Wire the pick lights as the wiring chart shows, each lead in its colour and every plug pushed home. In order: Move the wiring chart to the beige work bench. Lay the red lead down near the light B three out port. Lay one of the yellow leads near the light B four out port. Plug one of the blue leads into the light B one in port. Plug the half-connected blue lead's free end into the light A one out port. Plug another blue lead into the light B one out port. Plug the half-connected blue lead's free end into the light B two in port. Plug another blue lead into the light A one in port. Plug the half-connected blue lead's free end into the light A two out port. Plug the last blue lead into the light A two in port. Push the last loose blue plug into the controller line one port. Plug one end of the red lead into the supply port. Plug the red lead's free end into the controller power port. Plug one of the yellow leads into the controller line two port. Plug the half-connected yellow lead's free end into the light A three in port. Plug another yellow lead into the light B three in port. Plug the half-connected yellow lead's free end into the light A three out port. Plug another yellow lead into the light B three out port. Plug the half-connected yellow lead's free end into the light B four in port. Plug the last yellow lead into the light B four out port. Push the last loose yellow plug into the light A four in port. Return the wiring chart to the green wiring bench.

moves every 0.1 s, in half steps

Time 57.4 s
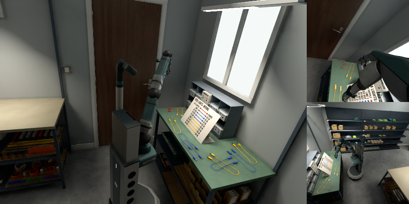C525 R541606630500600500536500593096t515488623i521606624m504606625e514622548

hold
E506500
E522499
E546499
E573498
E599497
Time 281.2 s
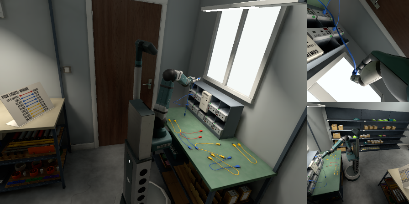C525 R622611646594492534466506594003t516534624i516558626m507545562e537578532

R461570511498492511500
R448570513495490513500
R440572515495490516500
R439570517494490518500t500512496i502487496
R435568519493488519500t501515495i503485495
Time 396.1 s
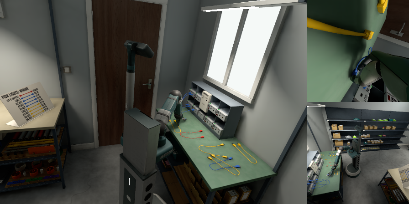C525 R610728651583545534455517587002t516532624i516556625m507543567e558627560

R500500500
R500498500500500500500
hold
hold
Rt500508498i502491497m500501499
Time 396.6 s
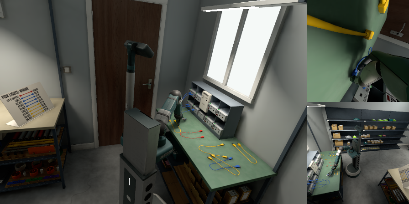C525 R610728651583544534454517587004t516531624i516557626m507543567e558627560

R500500500t501515496i503485495
Rt501522493i504478491m500501498
Rm500500498
Ri504478490m500500498
Rt502522492m500500498
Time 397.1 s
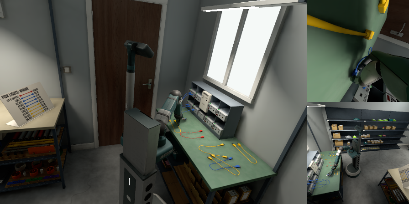C525 R610728651583544534454517587004t515532624i516557626m507544565e558627560

R500498500
R500486500
R500470500
R500456500
R500450500
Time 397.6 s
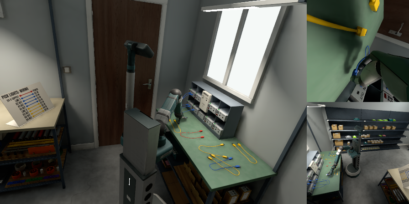C525 R610723651583544534454517587004t515532624i516556626m507545563e557622559

R501446501
R501448501
R501462501
R501480501
R501492501
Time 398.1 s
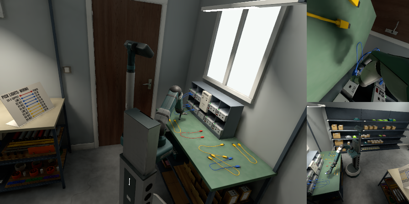C525 R610712651583544534454517587004t515532624i516556626m507545563e555615555

hold
hold
hold
R511468502503504503500
R523432505509508505500
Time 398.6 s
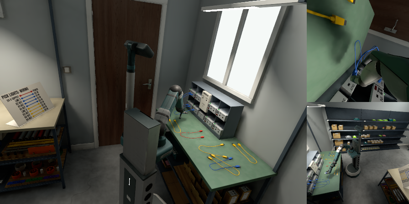C525 R612706652583545534456515589004t515532624i516556626m507545563e555614554

R529408508512510508500
R530402509512510508500
R532400513512510508500
R533406517512510508500
R535424524510508507500
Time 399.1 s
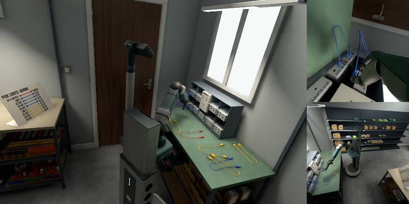C525 R620681655582548531463502593004t515532624i516556626m507545563e554605547

R534444534507506504500
R531466540
R528480543503502500500
R523490540
R518494533
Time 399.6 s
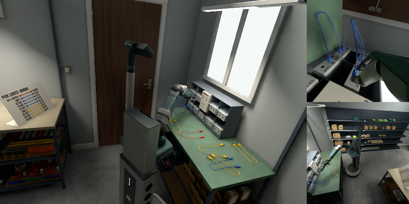C525 R627674665582549531466498594004t515532624i516556626m507545563e557612551

R512496522
R505498513
hold
hold
hold
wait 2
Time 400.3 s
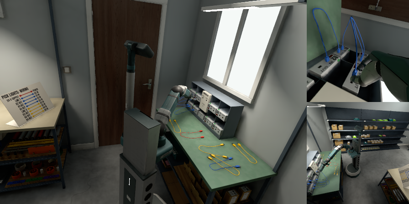C525 R629674668582548531465498594004t515532624i516556626m507545563e558615553

R513500507501502501500
R527500515502504504500
R530504517500504506500
R525502515500504503500
R516500509501502501500
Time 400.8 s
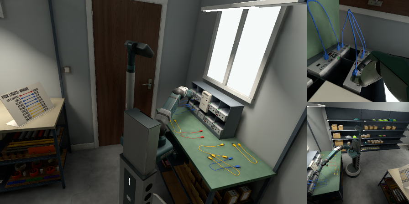C525 R634674671581550529468497595004t515532624i516556626m507545563e561621556

R509500505
hold
hold
hold
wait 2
R501500501
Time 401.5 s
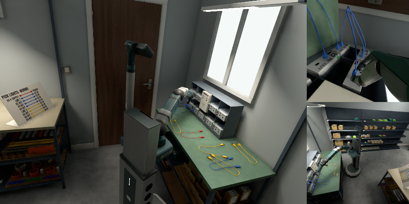C525 R636674672581550529469496595004t515532624i516556626m507545563e562623556

R503502503
R504504504
R506502505
R504498504
R503498503
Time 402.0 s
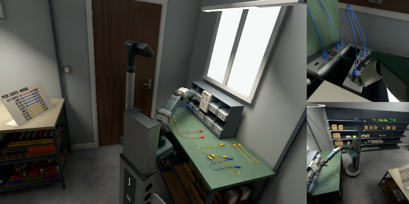C525 R637674673581550529469496595004t515532624i516556626m507545563e562625557

hold
R503500497
R501498499
R501496501
R500498506
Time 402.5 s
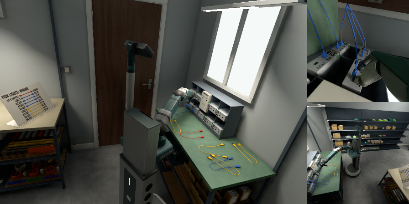C525 R637674674581550529469496595004t515532624i516556626m507545563e562625557

R500502506
R500506503
R501504501
R504502498
R504500496
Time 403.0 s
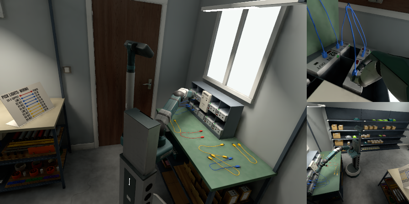C525 R638675674582550529469496595004t515532624i516556626m507545563e563626558

R504498498500500500500
R504498501
R504500501
R506500500
hold
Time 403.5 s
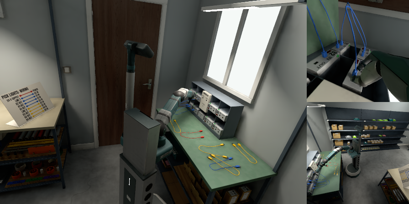C525 R638674674582550528469496595004t515532624i516556626m507545563e563627558

R506500500
hold
hold
R503500500501500501500
Rt503526490i505474488
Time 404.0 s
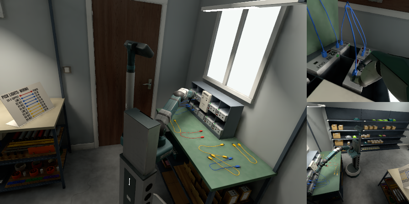C525 R638674674582550528469496595004t515532624i516556626m507545563e563627558

R504500501t505537482i508464479
R506500503500500500500t505539481i508463478
R507498501
R508494500
R510496498
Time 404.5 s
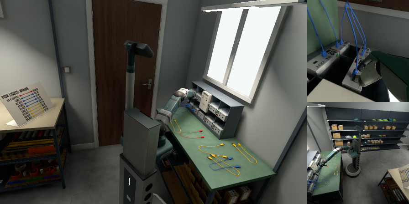C525 R639674674582551528470496595003t516532624i516556626m507545563e563627558

R511500497500502500500
R513504495
R514506497
R516506501
R517506505
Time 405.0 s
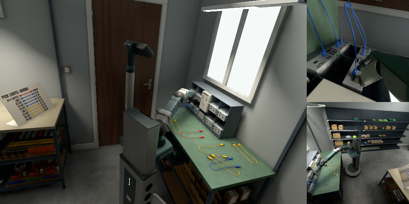C525 R640674674582551528470496595003t515533624i516556626m507545563e564628558

R516502507
R516500507
R516498504
R517498502
R520500502
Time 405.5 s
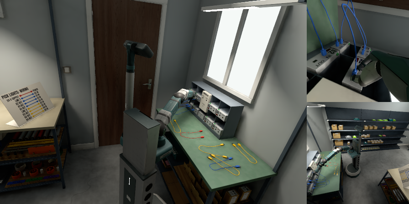C525 R641674675582551527470496595003t517532624i516556626m507545563e564630559

R521502504
hold
hold
R510502501
R504502498
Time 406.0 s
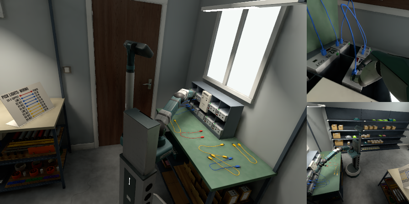C525 R641674675582551527470496595003t517532624i516556626m507545563e564630559

R500502497i508463477
R499500499
R497500500500500500500
hold
hold
hold
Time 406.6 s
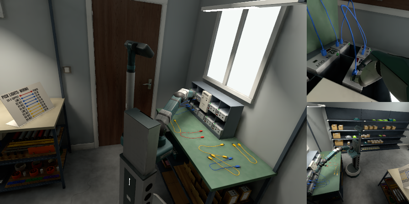C525 R640674674582551528470496595003t516532624i516556626m507545563e564629558

R503498497t504530488i506470485
R501500496t501511497i502489496
R500498494t500499500i500501500
R497494494t500497500i500503500
R490488493t500495499i499504499
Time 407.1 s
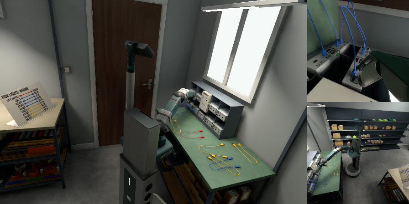C525 R640674674582551528470496595007t515530624i516559626m507545563e564628558

R477478489500498500500t500491500i499510499m500500502
R471470487t500495500i499511499m500499507
R466464484500496500500t500499500i500507500m500499505
R461462483i500501500
R471470487m500499504
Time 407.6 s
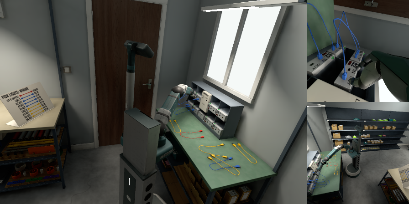C525 R631665670581550530467496594016t515525624i515569625m507543569e559616553

R483484492499498501500
R493494499
R497498500500500500500m499500502
R500500500m499501502
hold
Rm500501501
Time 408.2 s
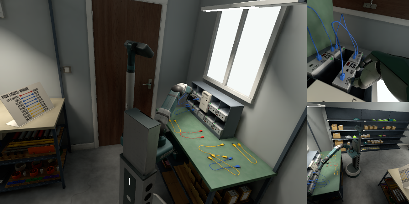C525 R629664670581551531467496594016t515525624i515568625m506543574e557613552

hold
R495494490t500496500i500504500
R486488474
R476478456t500497500i500503500
R468472440
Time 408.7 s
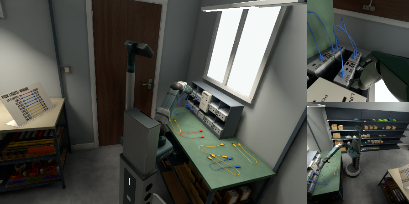C525 R625660663581550531467496594021t515522624i515572625m506543574e555607548

R465470435
R464468433
R465468432
R465468432
R466468430
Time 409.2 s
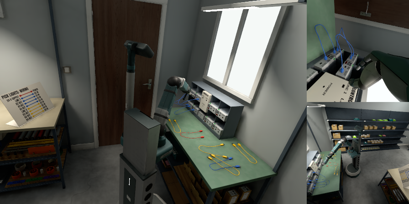C525 R615652645581550531467496594021t515522624i515572625m506543574e546591532

R466468430
R471472440
R477478454
R486486468
R494492483
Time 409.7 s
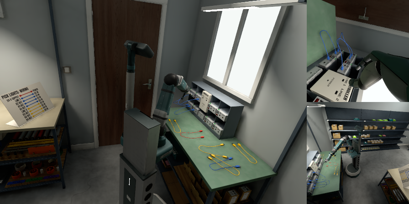C525 R608646632581550531467496594021t515522624i515572625m506543574e539583518

R498496493
R500500497
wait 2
E493499
E471497
E439494
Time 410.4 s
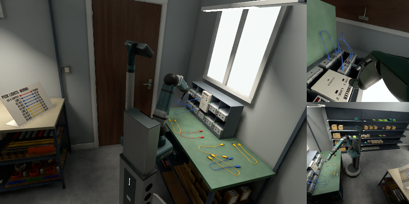C525 R608646631581551531467496594021t515522624i515572625m506543574e539582517

E405491
E379488
E366487
E367487
E382488
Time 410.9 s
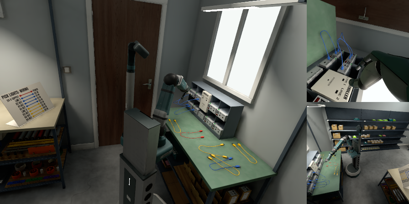C525 R608646631581551531467496594021t515522624i515572625m506543574e539582517

E409491
E445494
hold
hold
hold
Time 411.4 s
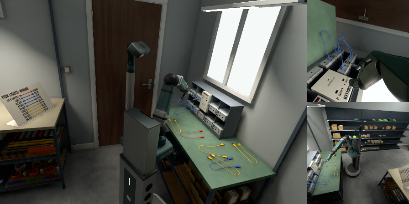C525 R608646631581551531467496594021t515522624i515572625m506543574e539582517

hold
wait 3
B500500504
B500500512
R498500500 B500500521
B500500530
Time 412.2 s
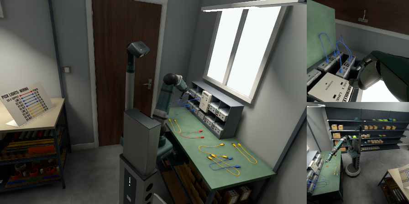C525 R603646634580551533464496593021t515522624i515572625m506543574e537582518

R498500500 B500500538
B500500546
R498500500 B500500553
B500500560
B500500565
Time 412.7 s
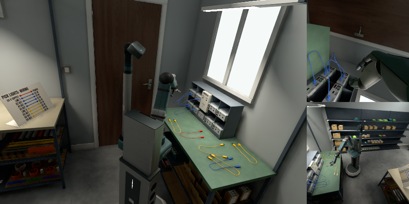C525 R577646647573551546449496586021t515522624i515572625m506543574e530582522

R498498500500500500500 B500500570
B500500575
B500500578
B500500580
R500500500 B500500581
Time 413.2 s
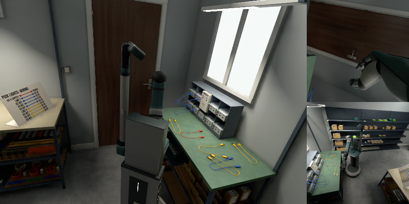C525 R523646659556551566425496566021t515522624i515572625m506543574e517582525

B500500581
B500500581
B500500580
B500500577
B500500574
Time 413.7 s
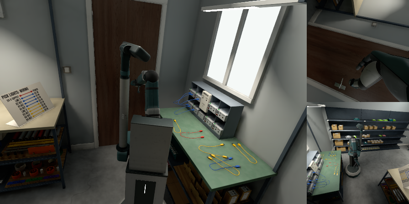C525 R469646653533551579409496541021t515522624i515572625m506543574e504582525

B500500569
B500500564
B500500558
R500500500 B500500551
B500500544
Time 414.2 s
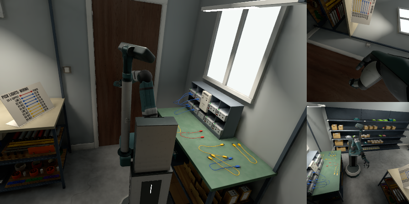C525 R430646638514551585402496518021t515522624i515572625m506543574e494582521

B500500536
R501500502 B500500528
B500500519
B500500511
R503500500 B499500504
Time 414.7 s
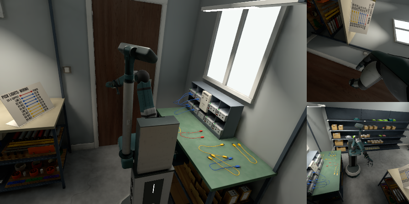C525 R415646630506551586400496509021t515522624i515572625m506543574e490582519

B494500500
B486500499
B478500499
B470500499
B463500499
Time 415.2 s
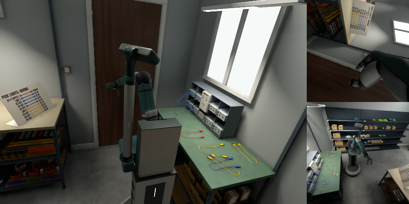C525 R418646622506551586401496509021t515522624i515572625m506543574e493582511

B457500499
B451500500
B446500500
B441500499
B437500499
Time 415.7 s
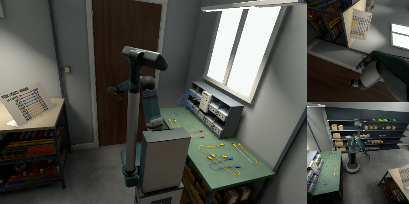C525 R427646595506551586401496509021t515522624i515572625m506543574e501582484

B433500499
B431500500
B430500500
B429500499
B429500499
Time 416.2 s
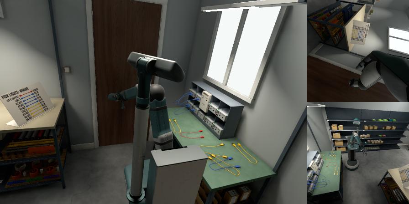C525 R438646559506551586401496510021t515522624i515572625m506543574e512582448

B431500499
B433500499
B436500499
B440500500
B444500500
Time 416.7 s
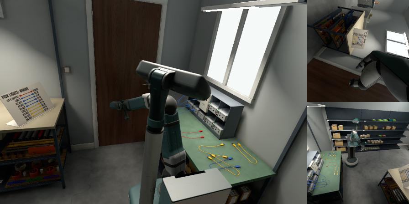C525 R449646525506551586401496510021t515522624i515572625m506543574e523582414

B449500500
B455500500
B462500500
B469500499
B475500499
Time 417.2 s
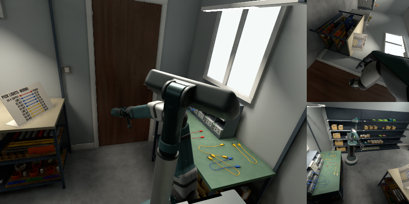C525 R456645504506551586401496510021t515522624i515572625m506543574e530582392

B483500500
B491500500
hold
hold
hold
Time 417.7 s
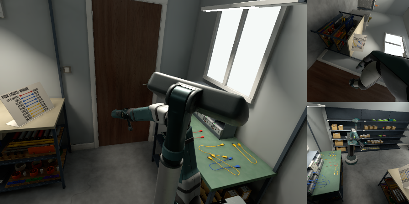C525 R458646498507551586401496510021t515522624i515572625m506543574e531582387

hold
R536510500500506500500
R575520502499510498500
R598524502500514497500
R607528501500516497500
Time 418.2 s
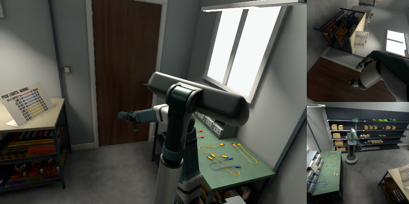C525 R471649499513551585401497516021t515522624i515572625m506543574e536580384

R617534500499518498500
R624534500499520498500
R627534500499522498500
R627534500498522497500
R628534502499524496500
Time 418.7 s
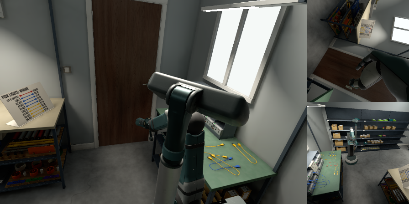C525 R503659498529551581406498534021t515522624i515572625m506543574e543578380

R628532502499524496500
R628532502498524497500
R628530502498526497500
R629530504499526498500
R629532504499526498500
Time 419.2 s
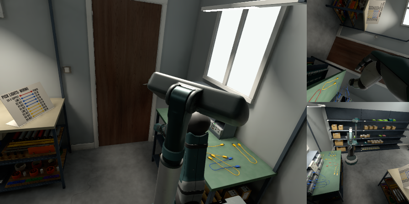C525 R537667497547551572416501554021t515522624i515572625m506543574e547578380

R630534505498526497500
R632534504498526497500
R632534504500526497500
R631534502499526498500
R630534501498526497500
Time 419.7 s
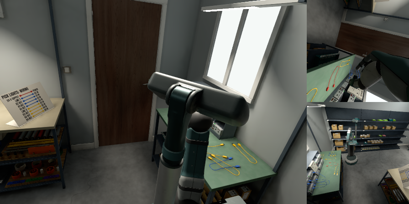C525 R571676498564551558432503573021t515522624i515572625m506543574e552580388

R628534499498526497500
R628532499499524498500
R630532501499524498500
R630532501499524498500
R631534499496524498500
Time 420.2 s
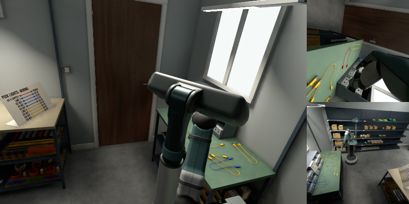C525 R605685497575551541450505586021t515522624i515572625m506543574e563586399

R628534499496522498500
R627534498499520498500
R627534498499520498500
R627532498499520498500
R627532498497518500500
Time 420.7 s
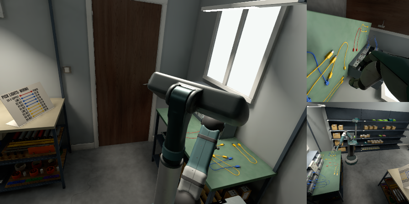C525 R639695496582552524467508594021t515522624i515572625m506543574e577595408

R626534499497518500500
R617538501499516498500
R604544500499512498500
R580552502499508498500
R554560504499506498500
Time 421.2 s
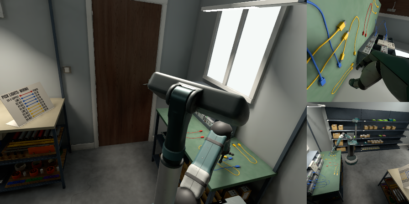C525 R667706496585552512480510597021t515522624i515572625m506543574e592609415

R531558504
R518550504
R508534504
R501518502
R500506500
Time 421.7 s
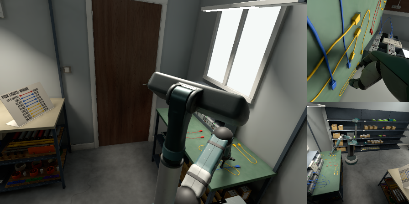C525 R672717497585551511481510598021t515522624i515572625m506543574e597618418

R500502500
R500500500501500502500
hold
R500500500500500500500
R500500497
